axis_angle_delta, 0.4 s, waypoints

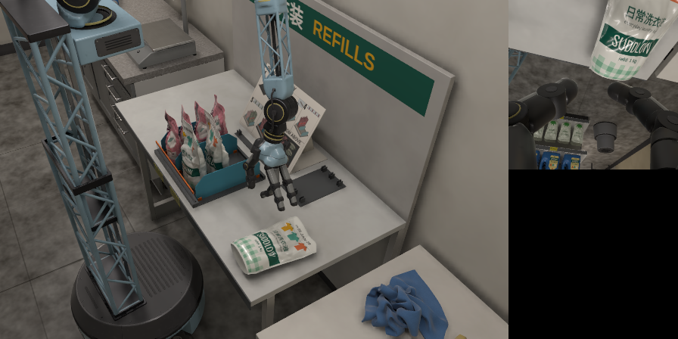R 318 -522 238, -31 -3 -95, 14 -99 -1, 32, tips 0 -29 176, 30 124 157, 0 26 178, -30 124 157. Camera -360 -1431 1301, 44 61 -66, 81 -59 0

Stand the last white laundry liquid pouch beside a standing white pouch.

position: -1.4 -8.6 -9.9; rotation: -0.16 0.24 -0.96 16.1; gripper: 3.2; thumb: 0.0 0.0 0.0; index: 0.0 0.0 0.0; middle: 0.0 0.0 0.0; ring: 0.0 0.0 0.0
